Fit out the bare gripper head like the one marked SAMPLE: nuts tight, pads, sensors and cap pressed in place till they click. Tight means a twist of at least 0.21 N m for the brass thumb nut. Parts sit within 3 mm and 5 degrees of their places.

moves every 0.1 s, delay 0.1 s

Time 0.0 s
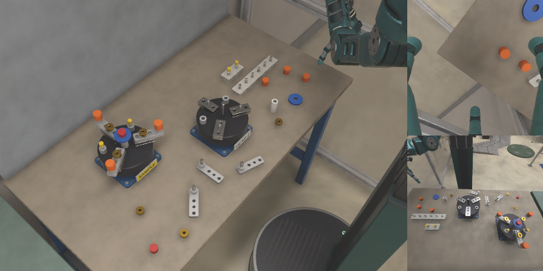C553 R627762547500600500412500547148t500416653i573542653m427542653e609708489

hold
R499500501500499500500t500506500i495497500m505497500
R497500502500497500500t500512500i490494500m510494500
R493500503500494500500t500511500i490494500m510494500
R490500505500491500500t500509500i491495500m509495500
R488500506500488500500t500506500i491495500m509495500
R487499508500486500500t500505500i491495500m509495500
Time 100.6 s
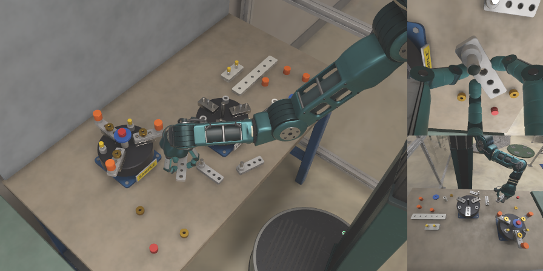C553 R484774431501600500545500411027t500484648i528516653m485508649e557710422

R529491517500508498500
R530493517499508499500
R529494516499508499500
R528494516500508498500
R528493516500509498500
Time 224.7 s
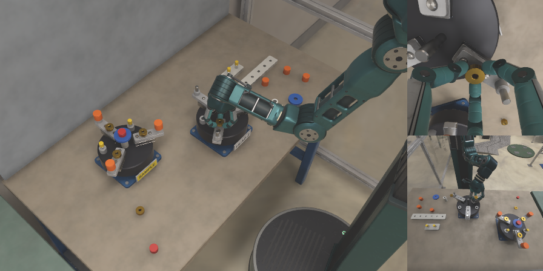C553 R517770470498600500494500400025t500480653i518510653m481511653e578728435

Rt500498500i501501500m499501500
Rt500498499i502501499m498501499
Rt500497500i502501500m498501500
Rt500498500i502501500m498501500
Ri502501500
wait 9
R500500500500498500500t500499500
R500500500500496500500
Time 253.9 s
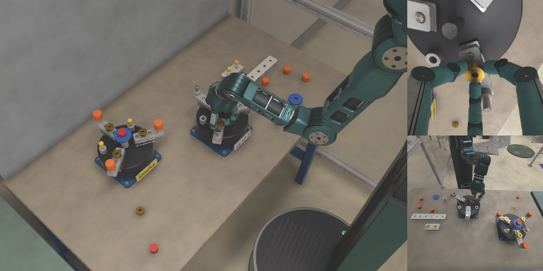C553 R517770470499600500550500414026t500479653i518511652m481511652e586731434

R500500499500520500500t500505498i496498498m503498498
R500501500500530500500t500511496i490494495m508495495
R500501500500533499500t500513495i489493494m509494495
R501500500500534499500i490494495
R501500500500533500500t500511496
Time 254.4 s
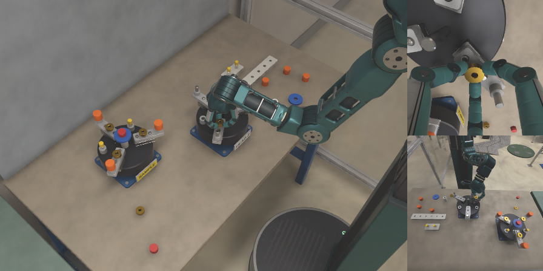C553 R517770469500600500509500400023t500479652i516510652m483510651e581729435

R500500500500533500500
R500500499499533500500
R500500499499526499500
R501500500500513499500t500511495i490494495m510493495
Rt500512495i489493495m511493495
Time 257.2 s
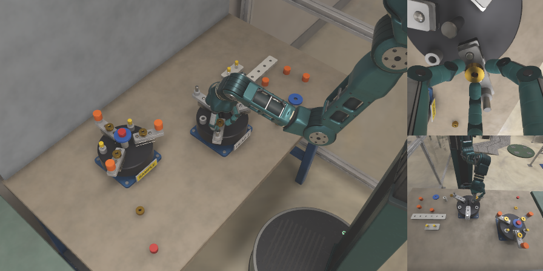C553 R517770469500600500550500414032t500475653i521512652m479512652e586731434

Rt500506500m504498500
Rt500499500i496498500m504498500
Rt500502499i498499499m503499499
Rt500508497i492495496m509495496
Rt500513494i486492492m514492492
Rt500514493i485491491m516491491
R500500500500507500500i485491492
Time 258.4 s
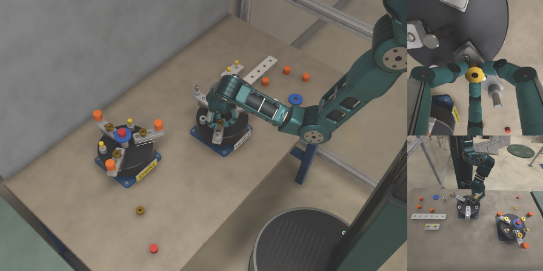C553 R517770469499600500516500401022t500480652i517510651m484509652e581729435

R501499499500533500500
R501499500500533500500
R501499499500526499500
R501499499500513499500
hold
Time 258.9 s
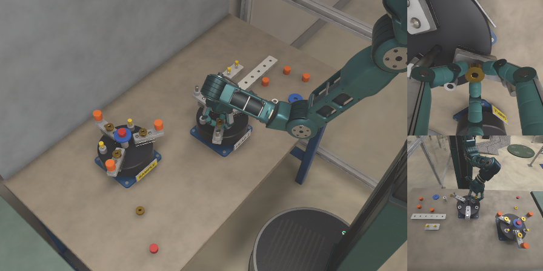C553 R517770469500600500459500409022t500480652i517510651m484509652e572726437

hold
Rt500510496i489493495m511493494
Rt500503499i496498499m504498499
Rt500499500i501500500m499500500
Rt500499500
Rt500498499i502501499m499501499
Rm499501499
R500500500t500498500i502501500
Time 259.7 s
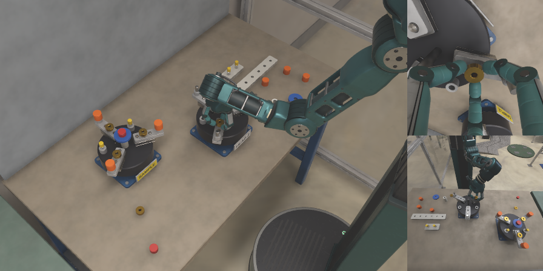C553 R517770469500600500456500410027t500477652i518510652m481511652e572725437

Rt500499500
R500500500500498500500
R500500500500486500500
R500500500500471500500m499501500
R500500500500459501500i501501501m498501501
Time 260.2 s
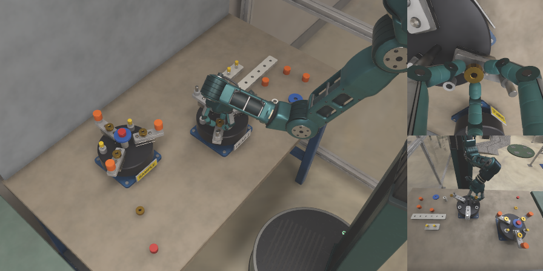C553 R517770469500600500469500405029t500476652i520511652m481511652e573726436

R501500500500453501500
R501500501500451500500
R500500501500455500500
R500500500500472501500t500499501i501500500
R502501500500490501500
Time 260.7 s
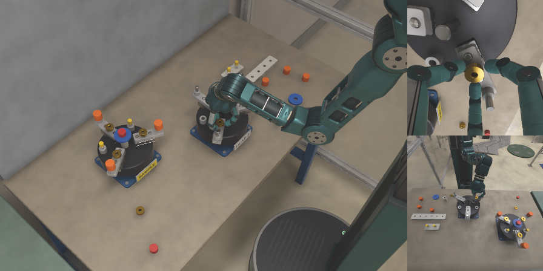C553 R517770469500600500547500412032t500476652i521512652m479512653e584730435

hold
hold
hold
Rt500506500i496498500m505497500
hold
Rt500506500i496497500
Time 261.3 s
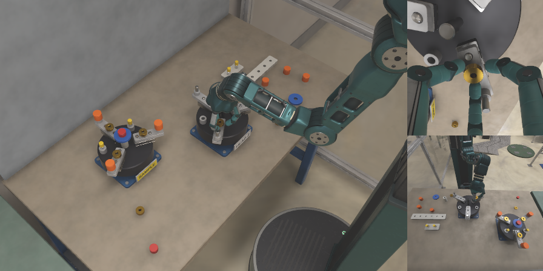C553 R517770469500600500550500413031t500476653i521512652m480512653e586731434

Rt500500499i496497500m501500500
R500500499500507500500i496497500
R500500499500520500500i498499500
R500500500500530500500t500509497i495497497m508496496
R499500500500533500500t500513496i491494495m513492494
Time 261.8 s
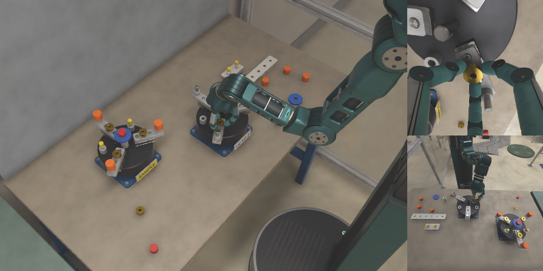C553 R517770469500600500539500408025t500477653i516509653m481511653e585731434

R500500500500534499500t500514495i490494494m513492493
R500499500500534499500m513492493
R500499500500533499500i489494494m513492493
R501499500500533500500m514491493
R501499501500526500500i489493494m514491493
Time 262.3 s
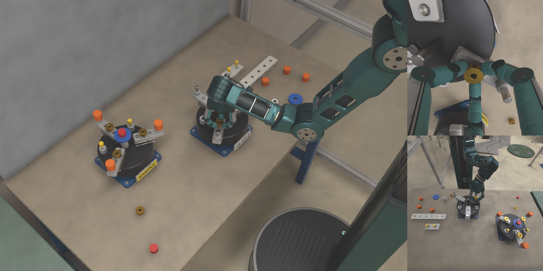C553 R517770469500600500479500402023t500479653i515509652m482510653e576727436

R501499501500513499500t500513495m514491493
Ri487492493m515490492
R501499501500500500500t500514494i486491492m517489491
Rt500515493i485491491m518489490
Rt500508497i492495496m509494496
Rt500499500i500500501m500500501
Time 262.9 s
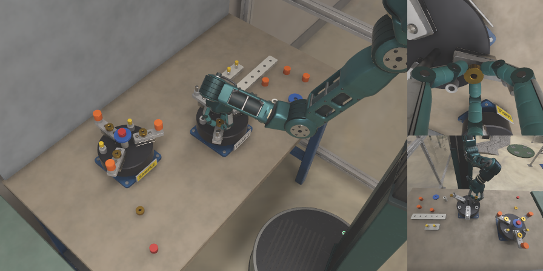C553 R517770469500600500456500410022t500479653i515509652m482510653e572726437

Ri501500500m499500500
Rt500498500i501501500m499501500
Rt500498500i502501499m499501499
Rt500497500i502501499m498501499
Rt500497500i503502500m498501499
Ri502501500
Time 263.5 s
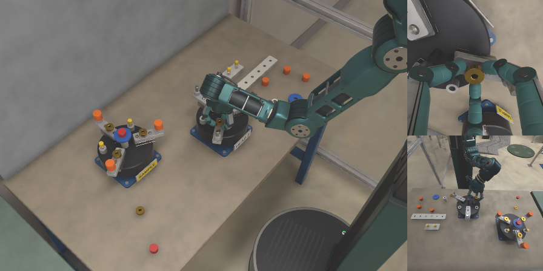C553 R517770469500600500456500410029t500476653i518510652m479512653e572726437

Ri502501500
Rt500501499i502501500
R500500499500492500500
R500500500500478500500
R500500500500465500500m501500500
R501500500500455500500
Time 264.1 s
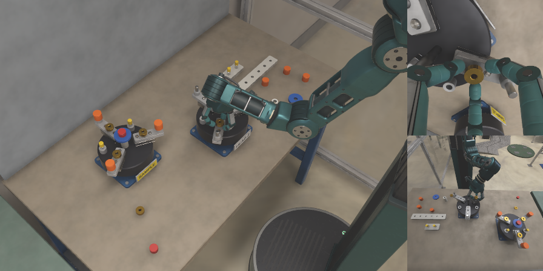C553 R517770469500600500469500405033t500475652i521512652m478513653e574727436

R501499500500451500500
R500499500500452501500
R500500501500463501500
R500500502500482501500
R500500501500495500500
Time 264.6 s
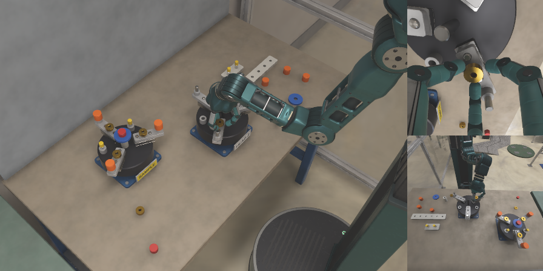C553 R517770469500600500547500411033t500475652i521512652m479512652e586731434

hold
R500500500
hold
hold
Rt500504500i496498500m504497500
hold
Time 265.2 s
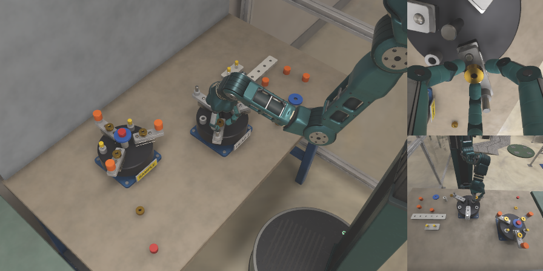C553 R517770470500600500550500414033t500475652i521512652m479512652e586731434

Rt500504500i496498500m504497500
Rt500504500i496498500m500500499
R500500500500507500500t500499500i496498500
R501500500500520500500t500499500i496497500
R500500500500530500500t500504499i497498499m505497499
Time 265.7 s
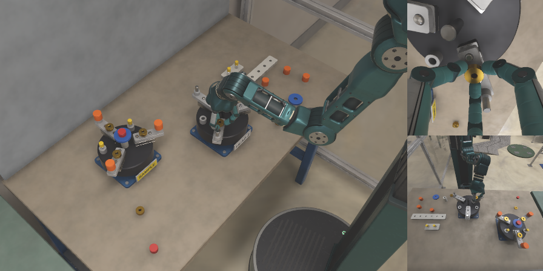C553 R517770470500600500547500412025t500479653i517510653m480511653e586731435

R499500500500534500500t500509497i492496495m510494496
R499500500500534500500t500512496i488493493m515492494
R499500500500533500500t500512494i485492491m516491492
R499500501500533499500t500513494i484491491m517490491
R499500501500533499500
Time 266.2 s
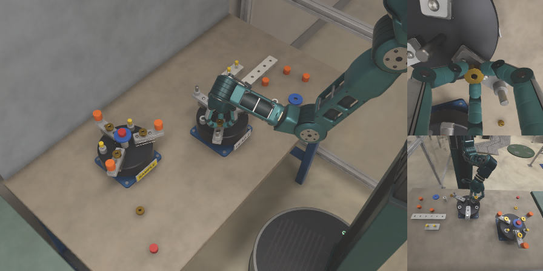C553 R517770470499600500491500400022t500481652i515509652m481511652e578728435

R499500501500527500500
R499500502500514500500
hold
hold
R500500501500500500500
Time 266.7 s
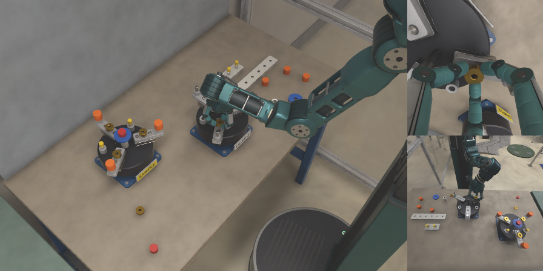C553 R517770469500600500456500410022t500481652i515509652m481511652e572726437

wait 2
Rm518491491
R500500500500500500500m518491491
Ri485492491m518491491
Rm518492491
Rm518492491
Rt500512495i486492492m517492492
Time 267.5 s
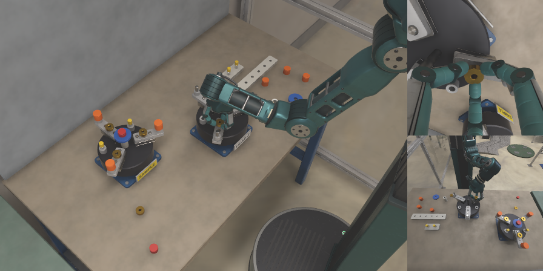C553 R517770469500600500456500410022t500481652i515509652m481511652e572726437

Rt500506498i493496497m509496497
Rt500499500i500500501m500500501
Ri501500500m499500500
Rt500499499i501501499m499501499
Rt500498499i502501499m498501499
Rt500497500i502501500
Ri502501500m498501500
Ri503502500m499500500
R500500500500490500500i503502500m501500500
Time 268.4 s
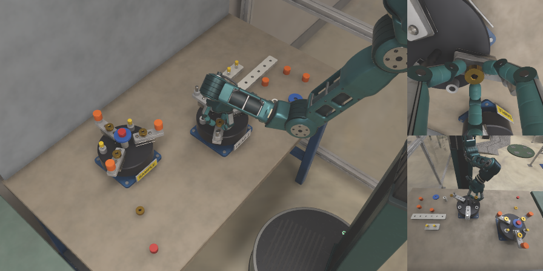C553 R517770469500600500456500410030t500477652i518510652m478513652e572726437

R500500501500475500500t500499500
R500500501500462500500
R500499501500455500500
R500499500500452500500
R501500500501452501500
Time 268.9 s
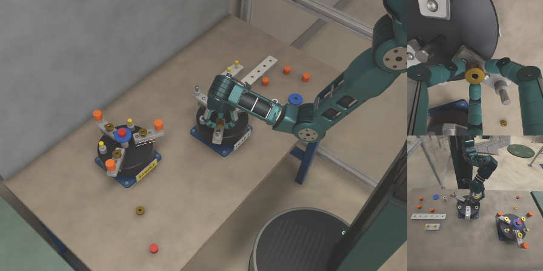C553 R517770470500600499503499400032t500475652i521512652m479512652e579729435

R500500501501465501500
R499499501500484501500
R498499501500496500500
hold
hold
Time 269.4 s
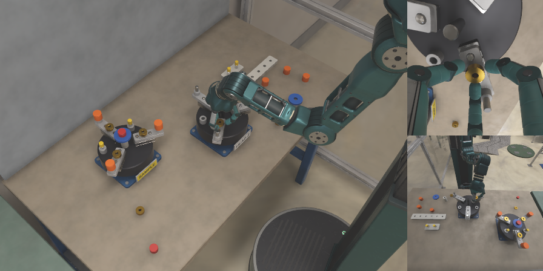C553 R517770470500600500551500414032t500475652i521512652m479512652e586731435

hold
hold
Rt500504500i496498500m504498500
hold
Rt500504500m504498500
Rt500504500i496498500m499500500
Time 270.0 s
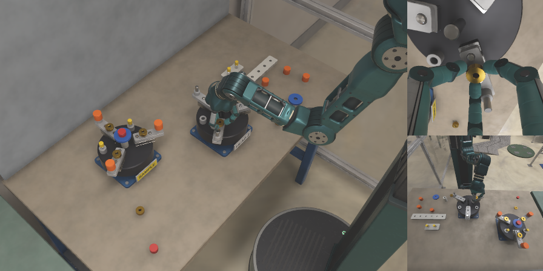C553 R517770470500600500550500414027t500479652i518511652m481511653e586731435

Rt500504500i501500500
Rt500499500i499500500m501499500
R500501500500508500500t500504498i493496497m509495497
R500501500500521500500t500509495i486492493m515491493
R500500500500531500500t500509496i488493494m513493494
R499499500500534500500
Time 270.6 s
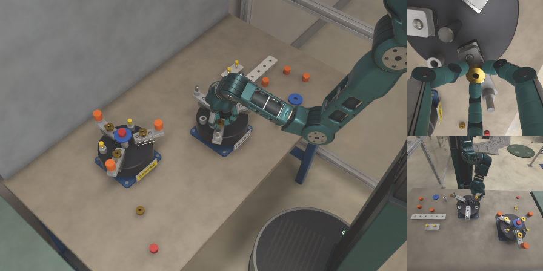C553 R517770470500600500538500408023t500481652i517510652m482511652e584730435

R499499500500533500500
R499499500500533500500i488493494m513493494
R499499500500533500500t500509496i486492493m514492493
R499499500500533500500t500511496i485491492m516491492
R498499501500525500500t500511495i484491491m517490491
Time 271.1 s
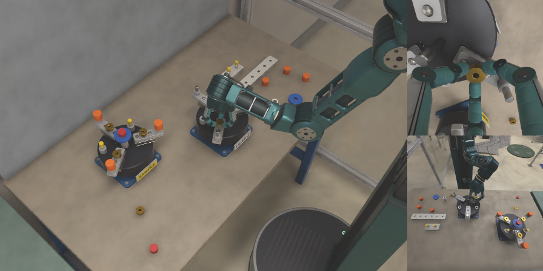C553 R517770470500600500478500402022t500482652i517510652m482510652e575727436

R498499501500512500500
R498499501500503500500m516491491
hold
Rt500510495i484491492m515491492
Rt500505498i492495497m507496497
Rt500499500i499500500m500500501
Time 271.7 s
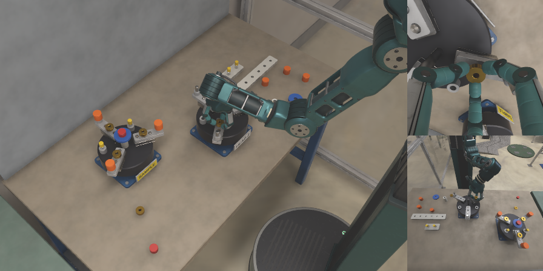C553 R517770470500600500456500410022t500482652i517510652m482510652e572725437

Ri501500500m499501500
Rt500498500i501501500m499501500
R499500500t500498500i501501499m498501499
Rt500497500i501501499m497501500
Rm498501500
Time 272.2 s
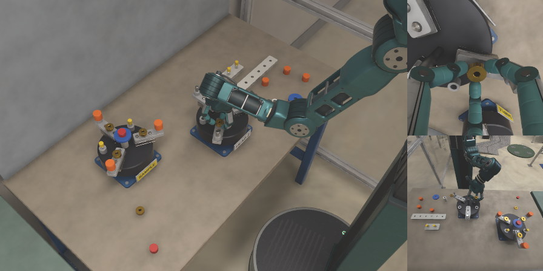C553 R516770470500600500457500410028t500479652i520512653m480511652e571725437

hold
R501500500500491500500
R501500500500477500500
R501501500500463500500
R500500500500454500500t500499500
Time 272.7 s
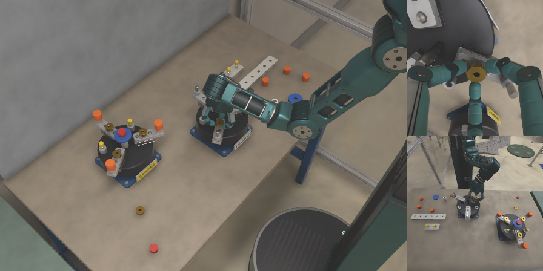C553 R516770470500600500477500403031t500477652i521512652m479512653e574726436

R500500500500452500500t500498500
R500500500500453500500
R500500500500465501500i501500500
R500500500500483501500
hold
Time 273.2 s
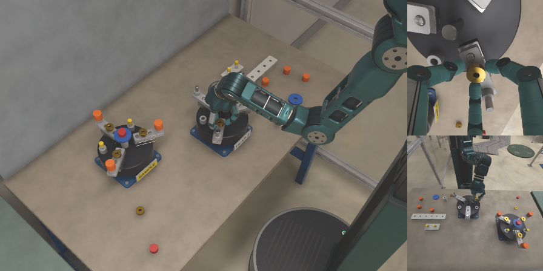C553 R516770470500600500549500413032t500475652i521512652m479512653e585730435

hold
Rt500502500i497499500m503498500
Rt500504500i496498500m504497500
hold
Rt500504500i496498500m505497500
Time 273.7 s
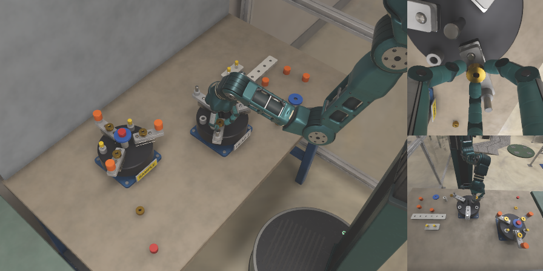C553 R516770470500600500550500414027t500478652i519511652m481511653e586731435

Rt500504501i501500500m500500499
Rt500502500m500500499
Rt500504498i493496497m508495496
Rt500508495i486492493m515491493
R500500500500503500500t500512494i482490491m519489490
R500500500500515500500m518490491
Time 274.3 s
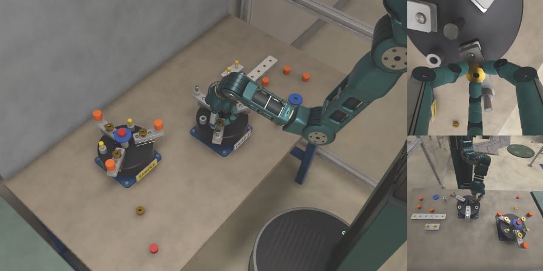C553 R516770470500600500550500413023t500481652i518510652m483510652e586731435

R500500500500527500500t500509496i487492494m515491493
R500500500500532500500t500507497i489494495m513493494
R500500500500533500500
R500500500500533499500
R500500500500533499500
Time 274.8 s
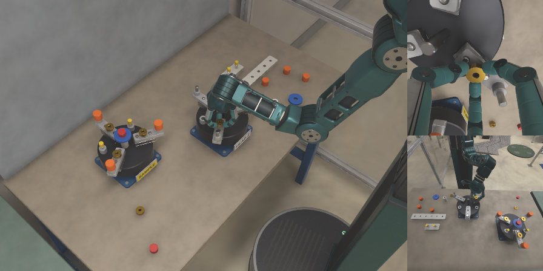C553 R517770470499600500502500400023t500481652i517510652m483510652e580729435

R499500500500534500500
R499499500500531500500
R499499500500518499500t500508496i488493494
R499499500500506499500t500509495i486493493m515491492
Rt500511495i484491492m516490492
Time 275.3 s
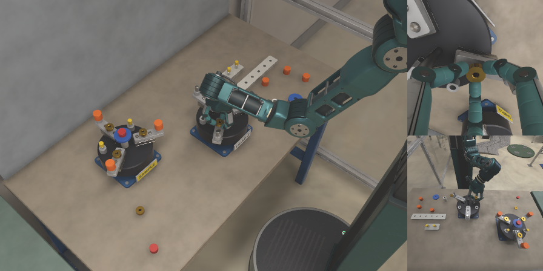C553 R517770470500600500456500410023t500481652i518510652m483510652e572725437

Rt500509496i486492493m514491493
Rt500505498i492496496m508495496
Rt500502499i498499499m502499499
Rt500499500i501500500m499500500
Rt500499500m499501500
R500500500t500498500i501501500m499501500
Rt500498500i501501500m498501500
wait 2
R500500500500497500500m498501500
R500500500500484500500t500499500i501501500
